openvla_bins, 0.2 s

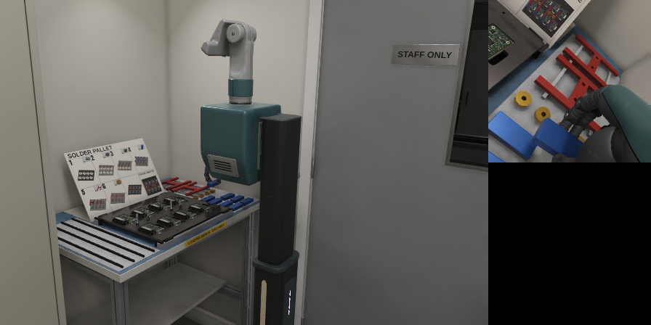R -144 90 1944, -2 97 26, -88 -14 46, 24, tips 15 26 124, 23 66 125, 6 65 126, -10 41 59, -21 41 54. Base. Camera 669, 2 -97 -26

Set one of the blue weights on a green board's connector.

103 128 100 129 101 121 26 128 128 128 128 128 128 128 128 128 128 128 128 128 129 127 128 128 128
